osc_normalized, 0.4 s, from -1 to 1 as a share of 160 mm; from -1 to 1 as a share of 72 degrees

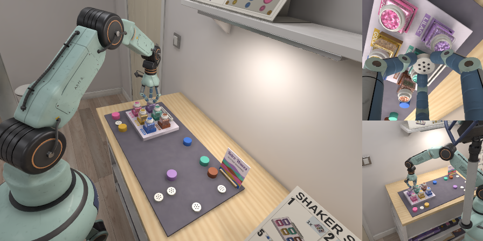R 491 346 131, -1 0 -100, 100 -2 -1, 28, tips 0 -18 145, 18 11 146, -23 13 147. Base. Camera 89 -485 685, 49 64 -60, 84 -54 10

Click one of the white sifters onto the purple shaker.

[0.063, 0.149, -0.029, 0.000, 0.000, 0.000, 0.82, 0.000, -0.006, 0.006, 0.000, 0.008, 0.001, 0.006, 0.007, 0.000, 0.000, 0.000, 0.000]
